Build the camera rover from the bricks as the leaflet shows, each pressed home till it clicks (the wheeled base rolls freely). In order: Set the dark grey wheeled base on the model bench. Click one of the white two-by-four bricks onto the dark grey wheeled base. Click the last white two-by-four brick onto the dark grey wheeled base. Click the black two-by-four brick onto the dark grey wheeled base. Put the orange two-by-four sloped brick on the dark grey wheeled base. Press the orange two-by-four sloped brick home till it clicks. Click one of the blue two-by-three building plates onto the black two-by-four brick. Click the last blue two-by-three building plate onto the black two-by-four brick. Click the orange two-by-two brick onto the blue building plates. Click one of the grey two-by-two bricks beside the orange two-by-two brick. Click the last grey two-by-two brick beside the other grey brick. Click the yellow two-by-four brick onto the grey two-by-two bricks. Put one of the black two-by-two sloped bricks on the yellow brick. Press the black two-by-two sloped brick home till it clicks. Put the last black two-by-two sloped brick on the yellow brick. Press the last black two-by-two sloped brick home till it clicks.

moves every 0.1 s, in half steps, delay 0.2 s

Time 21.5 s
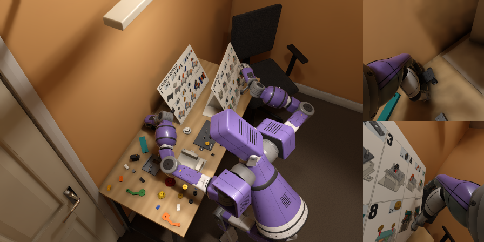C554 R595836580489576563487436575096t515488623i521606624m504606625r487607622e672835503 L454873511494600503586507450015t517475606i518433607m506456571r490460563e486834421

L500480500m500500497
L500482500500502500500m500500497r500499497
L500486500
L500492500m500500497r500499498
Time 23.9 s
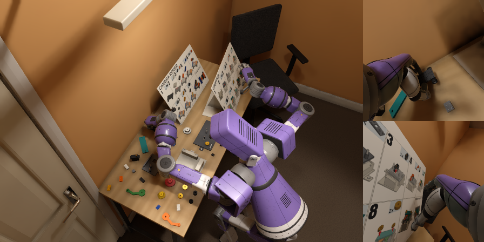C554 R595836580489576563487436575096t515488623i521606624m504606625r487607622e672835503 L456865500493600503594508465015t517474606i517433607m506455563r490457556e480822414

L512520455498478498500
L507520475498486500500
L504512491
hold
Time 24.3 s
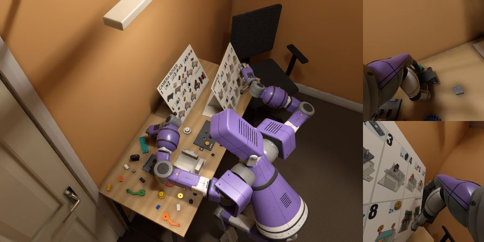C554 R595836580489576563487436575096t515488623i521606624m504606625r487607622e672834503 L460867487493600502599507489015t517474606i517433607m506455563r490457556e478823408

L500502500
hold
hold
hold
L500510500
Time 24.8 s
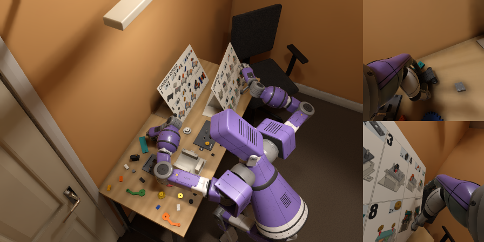C554 R595836580489577563487436575096t515488623i521606624m504606625r487607622e672834503 L460869486493600501599507491015t517474606i517433607m506455563r490457556e478824408

L500518500
L500518500
L500514502
L500510502
L500506500
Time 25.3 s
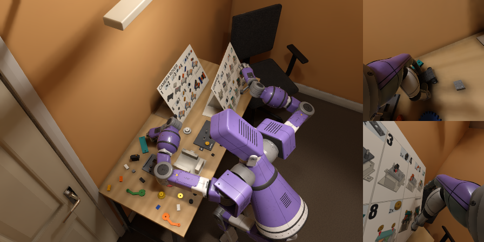C554 R595836580489577563487436575096t515488623i521606624m504606625r487607622e672834503 L460872486493600501599507491015t517474606i517433607m506455563r490457556e478826408

hold
hold
hold
Lt499494498i501508497
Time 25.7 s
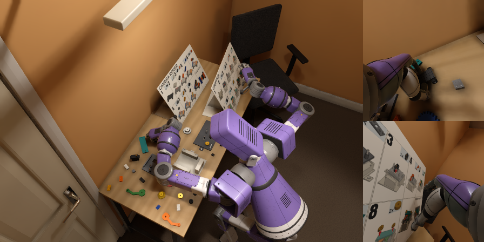C554 R595836580489576563487436575096t515488623i521606624m504606625r487607622e672834503 L460873486493600501599507491015t517474606i517433607m506455563r490457556e478827408

Lt500498499i501503499
Lt500501500i500499500
hold
Lt500502500i500499500
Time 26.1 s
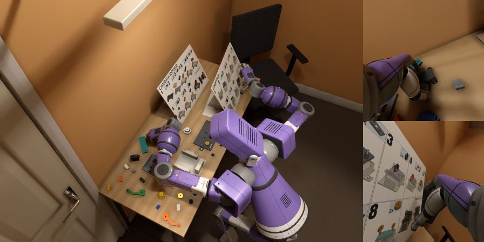C554 R595836580489576563487436575096t515488623i521606624m504606625r487607622e672834503 L460873486493600501599507491015t517474606i517432608m506455563r490457556e478827408

Lt500503500i500498500
Lt499504500i499497499
hold
Li500498500m500501505r500502504
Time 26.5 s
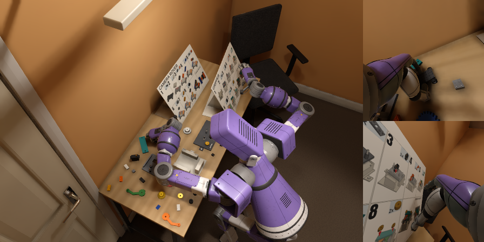C554 R595836580489576563487436575096t515488623i521606624m504606625r487607622e672834503 L460873486493600501599507491019t517476606i517430608m506455563r490457556e478827408

Lm500501506r500503506
Lm500500507r500502508
Lm500500506
Lm500500505r500500504
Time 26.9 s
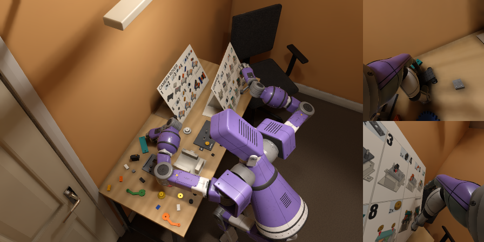C554 R595836580489576563487436575096t515488623i521606624m504606625r487607622e672834503 L460873486493600501599507491023t516479606i517427607m506456567r490459559e478827408

L500494500
L500490500
L500482500m500500501
L500476498
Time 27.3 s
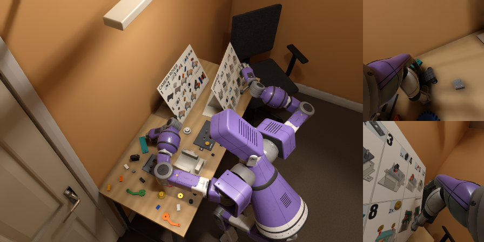C554 R595836580489577563487436575096t515488623i521606624m504606625r487607622e672834503 L460873486493600501599507491023t516479606i517427607m506456573r490460565e478826408

L500474492
L498480481
L497488483
L499494494
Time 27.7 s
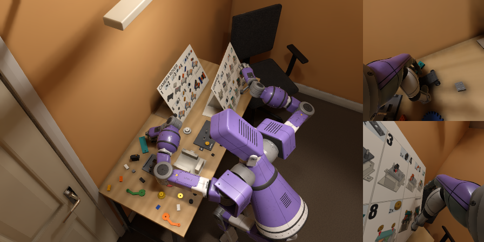C554 R595836580489576563487436575096t515488623i521606624m504606625r487607622e672834503 L460868485493600501599507491023t516479606i517427607m506456574r490460566e477825407

hold
hold
hold
hold
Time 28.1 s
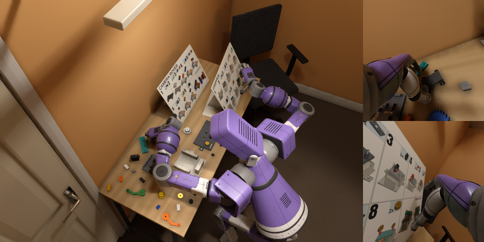C554 R595836580489577563487436575096t515488623i521606624m504606625r487607622e672834503 L460866483493600501599507491023t516479606i517427607m506456574r490460566e477824406

hold
R497484493501494496500 L501486494503500503500t501495500i500505500e496488489
R495468483502488492500 L503474484509502508500
R492456470503480486500 L506464471513504515500i500505500
R488450459504472480500 L508464461519504518500t500498500i500503500
R486448452505464477500 L510462455524504523500
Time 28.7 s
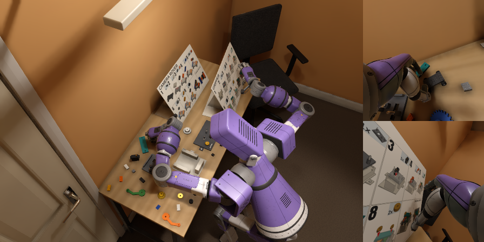C554 R595833578488576563482436574096t515488623i521606624m504606625r487607622e672835503 L460864482490599504599510491017t517476606i517431607m506456574r490460566e476822403

R485450448505462475500 L510464451525506526500t500498500
R483450443505460475500 L511466447527506528500t500498499i501505498m500500499
R483454445505460475500 L511472449525504528500t500500501i500501500m499500500e495500427
R484462450507462477500 L510478453523504527500t500497499i500503499m500500499e500498441
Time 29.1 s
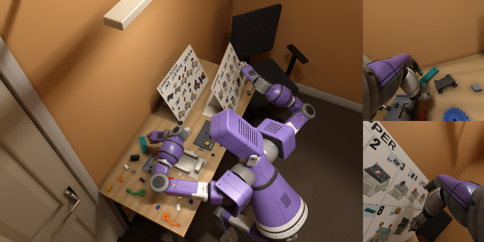C554 R592822568486577563454439564096t515488623i521606624m504606625r487607622e673835502 L461855473474594521595528490013t517473606i517433608m506456574r490460566e473822389

R487470456507468479500 L509482459521504525500t500500501i499498501m500500501e503504447
R491484465504476482500 L507492467515504517500
R493492474502482488500 L505500477512502513500
R495500487501488494500 L503504486507500508500t500501500
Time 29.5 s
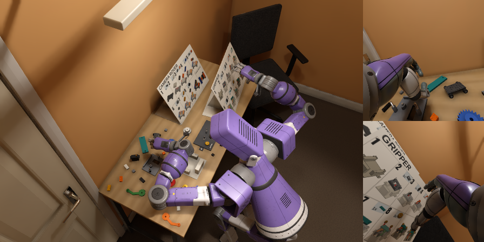C554 R588813557482576562429447545096t515488623i521606624m504606625r487607622e673833503 L463849464457582539587548494010t517471606i518436607m506457574r490460566e472822375

R499504496 L501506496
R500506498 L500506500500500500500
R500502500500500500500 L500502500
hold
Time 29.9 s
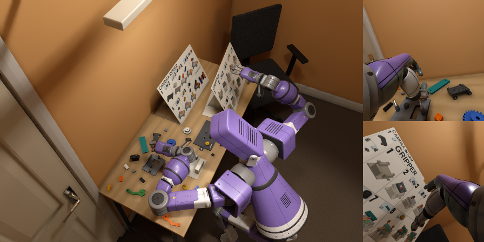C554 R587813554481577561422451537096t515488623i521606624m504606625r487607622e673832503 L463849460453577543584554496012t517472607i517434608m506457575r490460566e473824371

R500500500
L500500500 B499500501
B492498510
B479496526
B465493543
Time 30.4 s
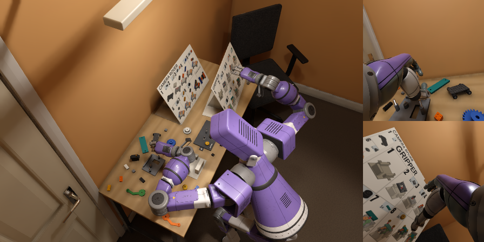C554 R587813553481577561421451537096t515488623i521606624m504606625r487607622e673833503 L463850460453577543584554496012t517472607i517434608m506457575r490460566e473824371

B455491555
B450489561
B449488564
B454490558
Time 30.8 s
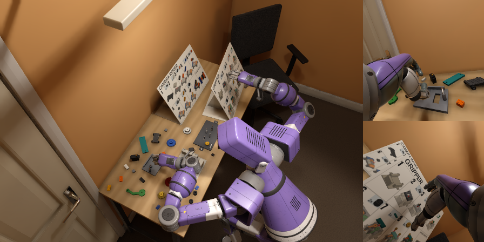C554 R580813543474577559418451528096t515488623i521606624m504606625r487607622e672833503 L468850437448577538584554506012t517472607i517434608m506457575r490460566e488824349

B462492547
B476495530
L495504503500500500500 B490498514
hold
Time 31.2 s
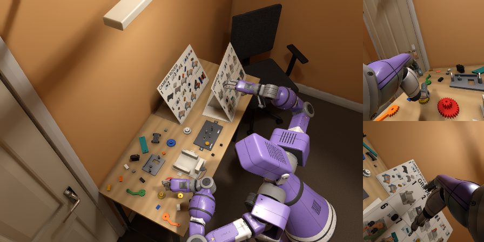C554 R574813527464577554414450514096t515488623i521606624m504606625r487607622e671833503 L482849403442577529582554520012t517472607i517434608m506457575r490460566e516824320

hold
hold
hold
hold
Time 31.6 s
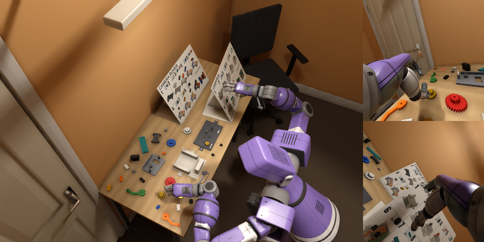C554 R572813525463577553414451512096t515488623i521606624m504606625r487607622e670833504 L483850399442577527581554522012t517472607i517434608m506457575r490460566e520824317

hold
L504498493495500493500
L508496483491502484500
L513504470487504473500
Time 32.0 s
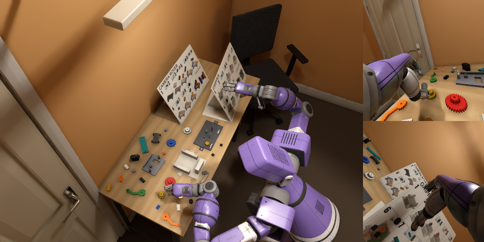C554 R572813525463577553414451512096t515488623i521606624m504606625r487607622e670833504 L483850399442577527581554522012t517472607i517434608m506457575r490460566e520824317

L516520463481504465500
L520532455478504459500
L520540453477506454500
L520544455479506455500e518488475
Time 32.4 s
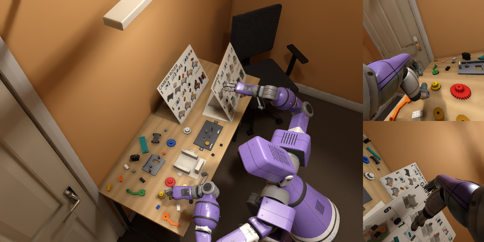C554 R572813525463577553414451512096t515488623i521606624m504606625r487607622e670833504 L486852393457588520590540515012t517472607i517434608m506457575r490460566e522822311

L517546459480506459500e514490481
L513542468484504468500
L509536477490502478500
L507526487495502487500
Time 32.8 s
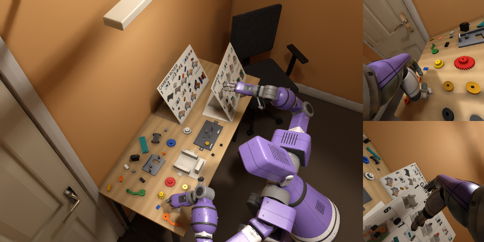C554 R572813525463577553414450512096t515488623i521606624m504606625r487607622e670832503 L492862382488599505599511507012t517472607i517434608m506457575r490460566e526819306

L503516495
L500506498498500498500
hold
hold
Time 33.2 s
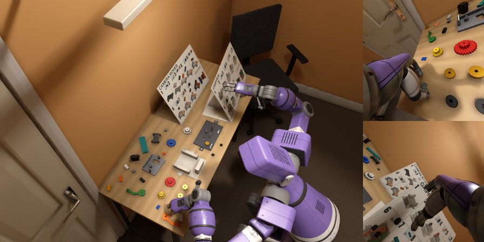C554 R572813525463577553414451512096t515488623i521606624m504606625r487607622e670833503 L494868379500600500600500505012t517472607i517434608m506457575r490460566e527820304

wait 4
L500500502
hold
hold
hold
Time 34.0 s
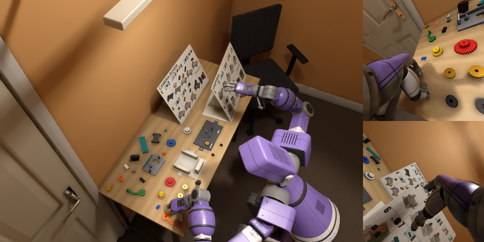C554 R572813525463577553414451512096t515488623i521606624m504606625r487607622e670832503 L494868379500600500600500505012t517472607i517434608m506457575r490460566e527820305

L500490490496502501500
L503482478492504500500
L507484458486508499500
L508494442480512500500
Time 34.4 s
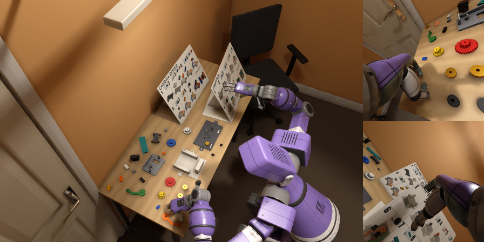C554 R572813525463577553414451512096t515488623i521606624m504606625r487607622e670832503 L494866377500600498600500504012t517472607i517434608m506457575r490460566e527820304

L507504446480510500500
L506512462486506499500
L502514480492504498500
L502510492
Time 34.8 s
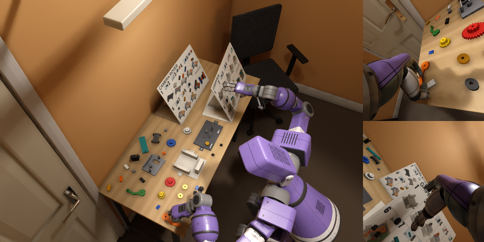C554 R572813525463577553414451512096t515488623i521606624m504606625r487607622e670832503 L495866366499599485600500497012t517472607i517434608m506457575r490460566e532819298

L500506498
hold
hold
hold
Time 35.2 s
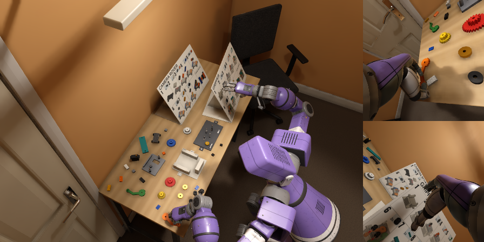C554 R572813525463577553414451512096t515488623i521606624m504606625r487607622e670832503 L495868364500599483600500496012t517472607i517434608m506457575r490460566e533820297

hold
L500514510
L501526516
L501528513
L502522502
L500516500
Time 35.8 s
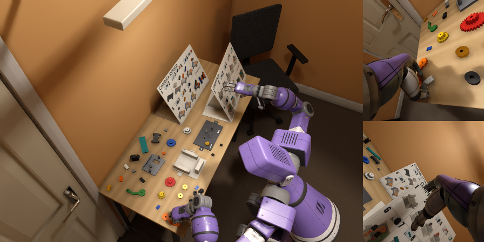C554 R572813525463577553414451512096t515488623i521606624m504606625r487607622e670832503 L495870366500598483600500496012t517472607i517434608m506457575r490460566e532821298

L500510500
L500506500
hold
hold
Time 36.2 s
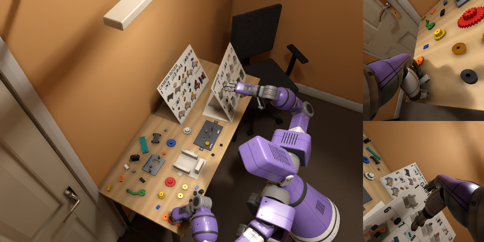C554 R572813525463577553414451512096t515488623i521606624m504606625r487607622e670832503 L495874367500599483600500496012t517472607i517434608m506457575r490460566e531822299

hold
Li500500501
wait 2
Lt500495500i500505501
Li500505500
Li501505500
Li501505500
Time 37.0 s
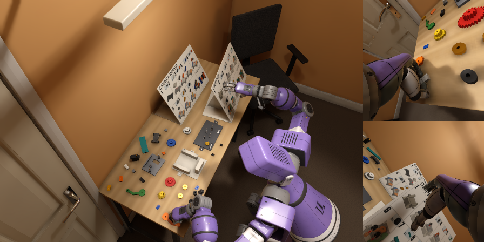C554 R572813525463577553414451512096t515488623i521606624m504606625r487607622e670832503 L495874367499599483600500496009t517470607i518436608m506457575r490460566e531822299

L500502500
Lt501501499i500501500m500500499
Lt501497497i500503498m500500497r500500498
Lt501493496i501506496r500500497
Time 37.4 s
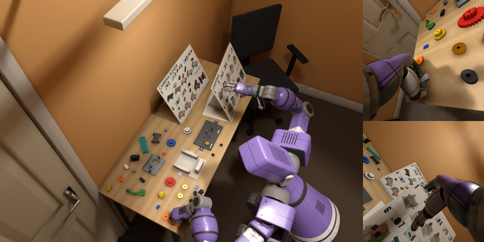C554 R572813525463577553414451512096t515488623i521606624m504606625r487607622e670832503 L495874367499599483600500496005t517468607i518440608m506457575r490460566e531822299

Lt500492496i501507496m500500497
Lt501492497i502509497m500500497r500500497
Li502509496m500500497r500500497
Lt500492497m500500497
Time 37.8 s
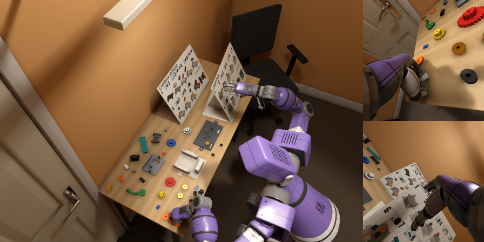C554 R572813525463577553414451512096t515488623i521606624m504606625r487607622e670832503 L495874367500599483600500496004t518467606i518440607m506457571r490460563e531822299

Lt500492496m500500497r500499497
hold
L500500500m500500497r500499497
L500496500
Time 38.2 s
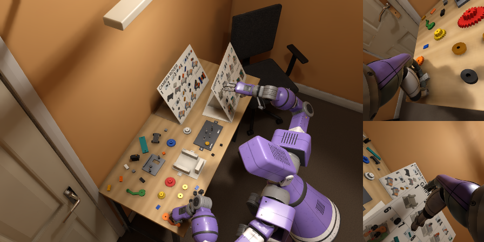C554 R572813525463577553414451512096t515488623i521606624m504606625r487607622e670832503 L495874367500599483600500496004t518467606i519440607m506456567r490459559e531822299

L500490500t500494497i501508496m500499497r500499498
L500482500t500497499i500505498
L500480500t500498499m500499499r500499499
L500482500r500499500
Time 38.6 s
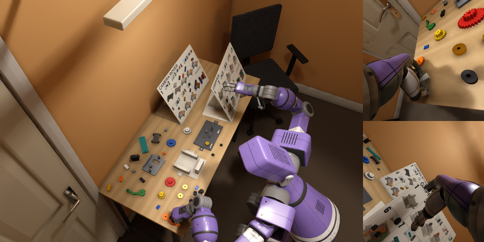C554 R572813525463577553414451512096t515488623i521606624m504606625r487607622e670832503 L495873367500599483600500496004t518467606i519440608m506456563r490458556e531822299

L500488500
L500494500
hold
hold
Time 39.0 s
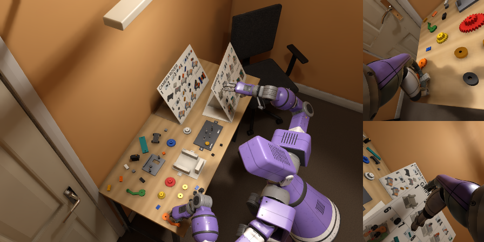C554 R572813525463577553414451512096t515488623i521606624m504606625r487607622e670832503 L495869367500599483600500496004t518467606i518440608m506455563r490457556e531821299

hold
L496486507503504505500
L493470515506510509500
L489462524509520514500
L485462532512526519500
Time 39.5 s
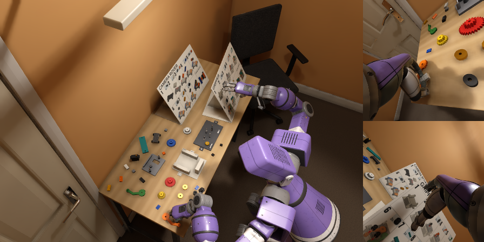C554 R572813525463577553414451512096t515488623i521606624m504606625r487607622e670832503 L495867368497599484600502494004t518467606i518440608m506455563r490457556e531821298

L482460537515532526500
L481460541514534530500t499497498i501506497
L481464543512536531500t499496498
L480468545511536533500t499495498i501508496
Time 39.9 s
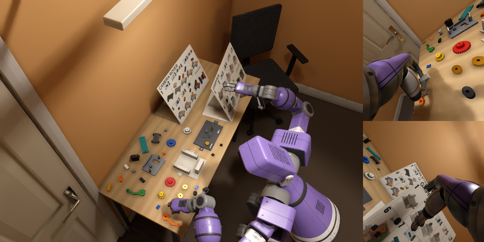C554 R572813525463577553414451512096t515488623i521606624m504606625r487607622e670832503 L491859375480598496595519475004t518467606i518440608m506455563r490457556e534820296

L481472543509534533500t500494497i502508495
L481474543509534535500t500493497i502509495
L481480541507530534500t501492496i502510494
L482486537504526531500e498502502
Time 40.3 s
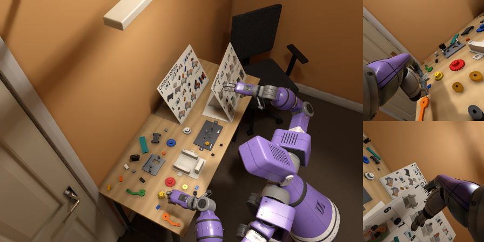C554 R572813525463577553414451512096t515488623i521606624m504606625r487607622e670832503 L486851386458590511578542454004t517467606i518440608m506455563r490457556e536820294

L486496528503520525500
L490500520502514519500t500494497i502508495
L496506511502508511500t499497499i501506497m500500499
L499508506501504504500t499498499i501505498
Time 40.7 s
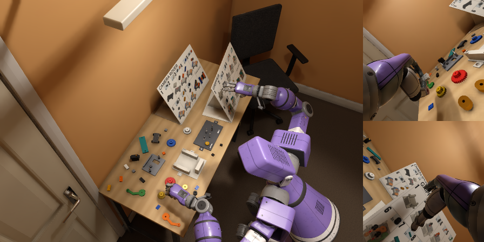C554 R572813525463577552414451512096t515488623i521606624m504606625r487607622e670833504 L482849393443579522558558443004t518467606i518441608m506455563r490457556e536821293

Lm500500501
Li501505497m500500501
hold
hold
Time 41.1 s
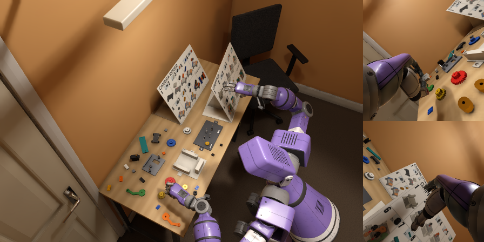C554 R572813525463577553414451512096t515488623i521606624m504606625r487607622e670833504 L482849395441577524555561442004t517467606i518441608m506455563r490457556e536822294

B504500495
B515501483
B529503465
B542504450
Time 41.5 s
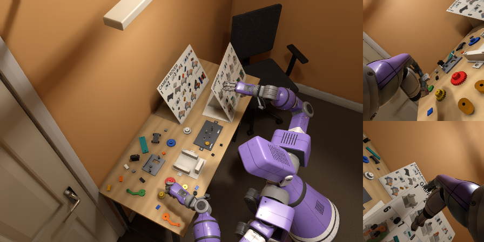C554 R573813526464577553414450512096t515488623i521606624m504606625r487607622e670833504 L481849396441577525554561442004t517467606i518441608m506455563r490457556e535822294

L493504503 B551504439
B553503437
B552503437
B544502447
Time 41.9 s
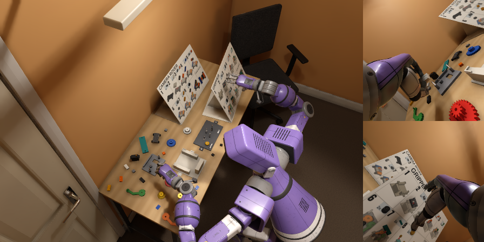C554 R579813541472577558417451525096t515488623i521606624m504606625r487607622e671833504 L468849427446577534544561434004t517467606i518441608m506455563r490457556e509822315

B532502461
B518501478
hold
hold
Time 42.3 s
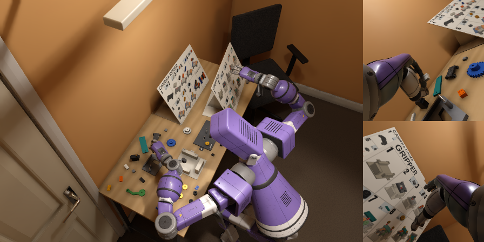C554 R586814556481577561421451537096t515488623i521606624m504606625r487607622e673833505 L460850459451577541535560428004t517467606i518441608m506455563r490457556e482822344

hold
hold
hold
hold
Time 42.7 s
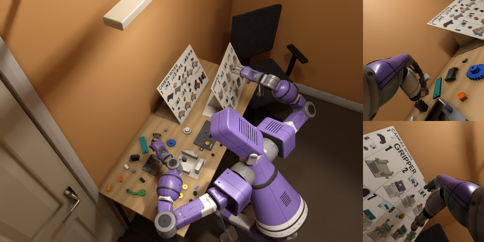C554 R587813555481577561422451538096t515488623i521606624m504606625r487607622e674833505 L461849459451577541534561428004t517467606i518441608m506455563r490457556e481822346

hold
L498496510494504499500
L493494521484510497500
L491500535476518497500
L490510545468524495500
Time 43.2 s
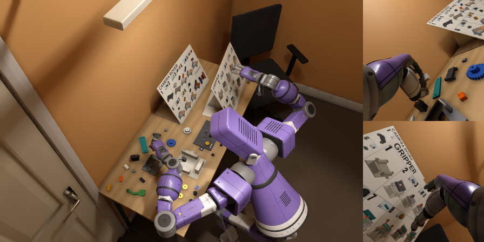C554 R587813555481577561422451538096t515488623i521606624m504606625r487607622e674833505 L460849460452578541534559427004t517467606i518441608m506455563r490457556e481822347

L487522552465528493500t500497499
L486528558461532490500i501506496
L485534562462536488500t500495498i501507496
L485536562464536486500t501494497i502508495
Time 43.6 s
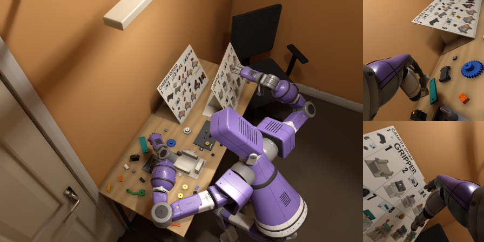C554 R587813555481577561422451538096t515488623i521606624m504606625r487607622e673833505 L458852469461587530522540411004t517467607i518441608m506455563r490457556e476818357

L486538554468534485500t501493497i502509495
L488538548472532486500t501492496
L492536539478524487500m500500499
L494532529486518491500e502504558
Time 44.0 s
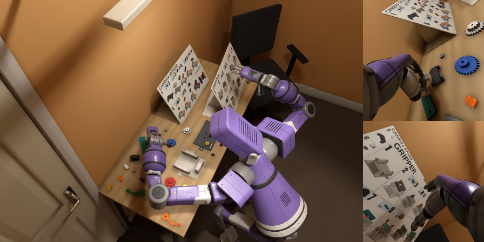C554 R587813555481577561422451538096t515488623i521606624m504606625r487607622e673833505 L456860481475596513499513401004t518467607i519441607m506455563r490457556e473814377

L497522516493510496500e501504533
L499512506498504500500e499506512
L500508500t500494497i501508495e500504502
Lt500497499i501506497
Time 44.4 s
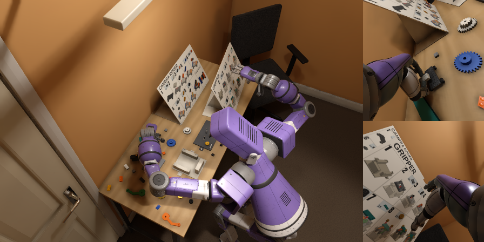C554 R587813556481577561422451538096t515488623i521606624m504606625r487607622e674833505 L455867487483598504486501401004t518467606i519441607m506455562r490457556e473815390

Lt500498499i501505497
Lm500500501
hold
hold
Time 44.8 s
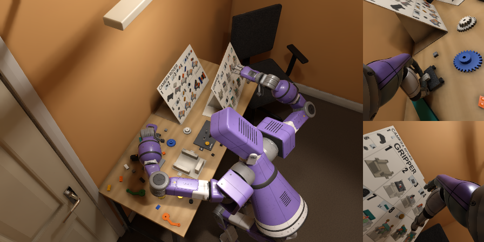C554 R587813555481577561422451538096t515488623i521606624m504606625r487607622e674833505 L455868488483598504485501401005t518468607i519441607m506455562r490457556e473815390

hold
hold
L500500498
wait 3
L508500502
